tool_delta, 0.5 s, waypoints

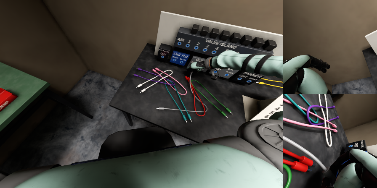R 346 489 447, 14 94 32, -92 0 39, 3, tips 16 27 91, 15 47 91, 5 38 53. L -88 -34 348, 0 100 0, 14 0 -99, 81, tips 13 10 103, 18 -89 104, 3 -90 105. Base. Head -8 56. Camera 533, 1 88 48, 100 -1 0

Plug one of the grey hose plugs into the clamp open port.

R486500508500510502497t501514493i502488494m500500500 L500500500 B500500500
